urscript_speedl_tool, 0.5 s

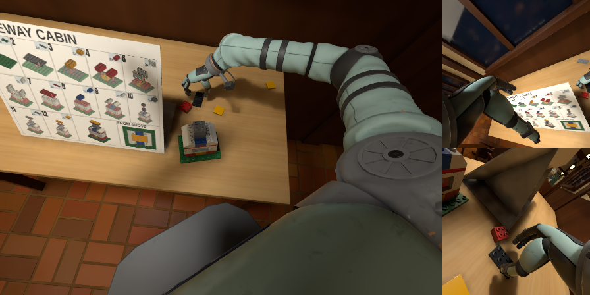R -26 528 438, 0 100 0, -100 0 7, 45, tips 13 10 105, 18 68 106, 3 67 106. L -186 91 247, 0 100 0, 49 0 -87, 81, tips 13 10 103, 18 -89 104, 3 -90 105. Base. Head -30 55. Camera 1269, 10 91 41, 99 -11 0

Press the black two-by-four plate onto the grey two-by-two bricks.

speedl(in_tool([-0.009, -0.007, 0.003, 0.00, 0.01, 0.25]), a=5) # right
rq_move(113) # right
set_thumb([0.000, 0.000, 0.000]) # right
set_index([0.000, 0.000, 0.000]) # right
set_middle([0.000, 0.000, 0.000]) # right
speedl(in_tool([0.000, 0.000, 0.000, 0.00, 0.00, 0.00]), a=5) # left
rq_move(0) # left
set_thumb([0.000, 0.000, 0.000]) # left
set_index([0.000, 0.000, 0.000]) # left
set_middle([0.000, 0.000, 0.000]) # left
set_base([0.000, 0.000, 0.000])
set_head([0.00, 0.00])
